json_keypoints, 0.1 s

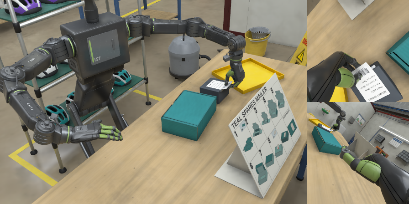R 580 -280 1021, 17 47 -87, 31 81 50, 22, tips 91 68 74, 21 104 125, 4 106 125, -13 107 122, -29 104 102. L 502 444 946, -56 -17 -81, -78 -23 58, 0, tips 15 -47 121, 24 -57 124, 1 -57 127, -10 -42 56, -22 -42 51. Base. Camera 1414 -616 1768, -69 46 -55, 59 80 -7
{"right": {"points": [559.1, -335.7, 1125.3, 573.5, -296.8, 1010.8, 586.5, -262.7, 1031.7], "thumb": [90.8, 68.1, 73.8], "index": [20.6, 103.9, 124.8], "middle": [4.2, 106.5, 125.2], "ring": [-12.9, 107.3, 121.6], "little": [-29.2, 104.2, 101.9]}, "left": {"points": [568.6, 464.0, 1043.1, 493.8, 441.4, 951.5, 509.4, 446.0, 939.8], "thumb": [15.5, -47.0, 121.4], "index": [24.0, -57.3, 124.4], "middle": [1.3, -57.1, 127.1], "ring": [-9.8, -41.8, 56.1], "little": [-21.9, -41.5, 51.2]}, "base": [0.0, 0.0, 0.000]}

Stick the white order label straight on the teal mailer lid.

{"right": {"points": [556.1, -335.6, 1127.0, 570.9, -296.6, 1012.5, 583.8, -262.4, 1033.6], "thumb": [90.8, 68.2, 73.8], "index": [20.8, 105.6, 124.0], "ring": [-13.0, 107.2, 121.7], "little": [-28.4, 104.5, 102.5]}, "left": {"points": [539.3, 457.7, 1077.5, 474.1, 438.1, 978.2, 490.9, 443.1, 968.2], "thumb": [16.5, -62.0, 114.4], "index": [21.0, -43.3, 119.4], "middle": [4.9, -36.9, 114.7], "ring": [-10.7, -43.6, 55.3], "little": [-21.5, -41.5, 51.2]}, "base": [0.1, 0.1, 0.000]}
